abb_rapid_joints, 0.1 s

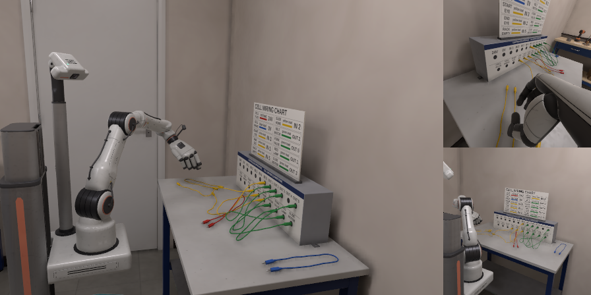R joints -53 28 77 -74 100 113, 592 395 88, 41 13 -90, 29 -96 0, 9, tips 25 45 154, 25 88 157, 9 62 105, -14 57 94, -31 55 84. Torso joints 284. Base. Camera 66 -1282 573, 37 91 -20, 93 -37 4
MoveAbsJ [-52.6,28.3,76.9,-74.5,100.1,112.5], vmax, fine, tool0;
g_MoveTo 8.5;
Set_thumb [24.6,45.3,154.3];
Set_index [24.8,88.5,156.7];
Set_middle [9.1,61.8,105.1];
Set_ring [-14.1,57.3,93.6];
Set_little [-30.6,55.4,84.1];
Set_torso [283.6];
Set_base [0.0,0.0,0.0];

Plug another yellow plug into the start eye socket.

MoveAbsJ [-51.3,32.6,70.8,-77.8,110.1,112.0], vmax, fine, tool0;
g_MoveTo 9.0;
Set_thumb [24.7,45.4,154.3];
Set_index [24.6,88.1,156.5];
Set_middle [8.9,62.2,105.1];
Set_ring [-14.2,57.3,93.6];
Set_little [-30.1,55.4,83.8];
